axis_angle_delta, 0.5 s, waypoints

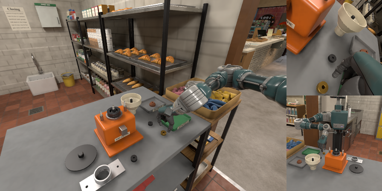R 471 -96 49, 0 0 -100, 97 -26 0, 23, tips 15 21 125, 15 73 125, 6 43 74, -10 41 66, -21 39 59. Base. Camera 262 326 467, 55 -69 -48, -79 -62 -1

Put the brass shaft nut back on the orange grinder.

position: 0.1 0.3 -3.1; gripper: 2.3; thumb: 0.0 0.0 0.0; index: 0.0 0.0 0.0; middle: 0.0 0.0 0.0; ring: 0.0 0.0 -0.1; little: 0.0 0.0 -0.1
base: 0.0 0.0 0.0
